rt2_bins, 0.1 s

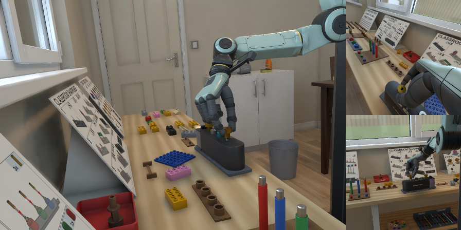R 508 -52 117, -7 33 -94, 98 21 0, 12, tips 20 33 149, 21 75 150, 8 53 79, -13 51 70. Base. Camera 955 542 325, -42 -88 -21, -89 45 -9

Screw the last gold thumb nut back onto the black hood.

0 128 128 127 128 128 128 255 128 128 128 128 128 128 128 128 128 128 128 128 128 128 128
